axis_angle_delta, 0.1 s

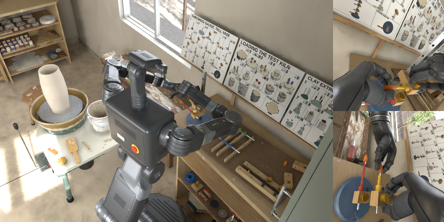R 468 53 192, 31 -32 -89, 72 70 0, 19, tips 15 29 124, 24 64 125, 6 62 125, -10 42 56, -22 42 51. L 491 141 161, -23 -90 -36, -97 25 0, 8, tips 15 -35 124, 23 -59 125, 6 -57 126, -10 -43 56, -22 -41 51. Base. Camera -612 -739 1315, 54 51 -67, 69 -72 0

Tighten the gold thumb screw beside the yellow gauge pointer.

right position: 0.0 -0.1 0.0; rotation: -0.04 -0.03 1.00 10.5; gripper: 2.0; thumb: 0.0 -0.1 0.0; index: 0.0 0.1 0.0; middle: 0.0 0.1 0.0; ring: 0.0 -0.1 0.0; little: 0.0 0.0 0.0
left position: 0.0 0.0 0.0; rotation: 0.94 -0.34 -0.09 0.1; gripper: 0.0; thumb: 0.0 -0.9 -0.3; index: -0.1 0.4 -0.1; middle: 0.0 0.5 -0.2; ring: 0.0 0.0 0.0; little: 0.0 0.0 0.0
base: 0.0 0.0 0.0
